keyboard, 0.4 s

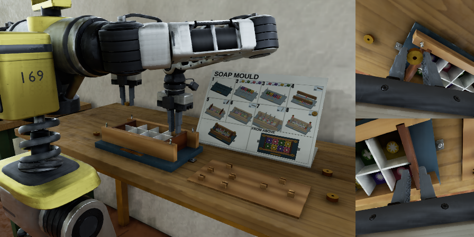R -9 288 843, 0 100 0, 81 0 -59, 16. L -202 251 1064, 0 100 0, 95 0 -32, 26. Base. Camera 1233, 0 29 96, 100 0 0

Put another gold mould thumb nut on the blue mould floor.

R> d80 s50 e1 L> d12 f1 s4 e1 x26
